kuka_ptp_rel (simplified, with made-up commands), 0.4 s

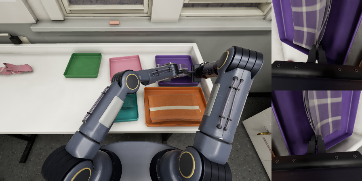R joints 11 54 -21 79 -122 -14 13, 651 -390 42, 58 1 -82, 82 1 58, 4. L joints -29 93 25 38 -82 53 -16, 651 -200 42, 57 0 -82, -82 0 -57, 5. Torso joints 596. Base. Head 0 56. Camera 45 -2 748, 56 0 -83, 0 -100 0

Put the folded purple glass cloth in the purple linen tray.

R: PTP_REL {A1 -2.47, A2 1.28, A3 -4.54, A4 0.05, A5 -1.00, A6 -2.91, A7 3.52}
R: GRIP(1.7)
L: PTP_REL {A1 0.37, A2 0.45, A3 1.11, A4 0.10, A5 1.62, A6 1.14, A7 -1.45}
L: GRIP(2.6)
SET_torso({t1 1.0})
